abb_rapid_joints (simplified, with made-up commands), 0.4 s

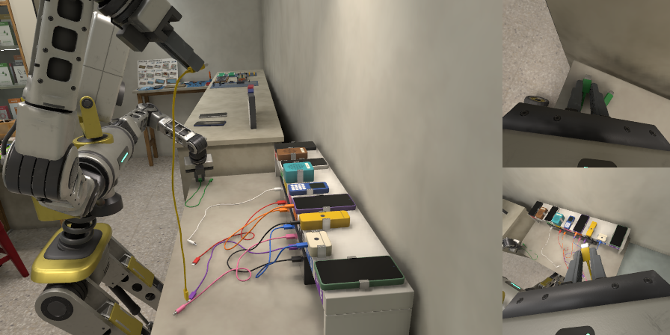R joints 152 59 -81 68 114 -113 -3, 352 -363 556, 60 38 -71, 53 -84 0, 15. L joints 114 87 -134 131 60 -98 144, 278 438 17, -6 49 -87, 99 12 0, 15. Torso joints 329. Base. Camera 393 -988 610, 7 93 -37, 99 -10 -6
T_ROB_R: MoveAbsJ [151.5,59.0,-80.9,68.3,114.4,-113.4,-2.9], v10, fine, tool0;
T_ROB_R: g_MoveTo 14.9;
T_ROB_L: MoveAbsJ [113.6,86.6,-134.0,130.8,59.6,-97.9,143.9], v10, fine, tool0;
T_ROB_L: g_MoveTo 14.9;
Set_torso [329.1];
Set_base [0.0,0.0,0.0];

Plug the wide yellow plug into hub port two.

T_ROB_R: g_MoveTo 0.0;
T_ROB_L: g_MoveTo 0.0;
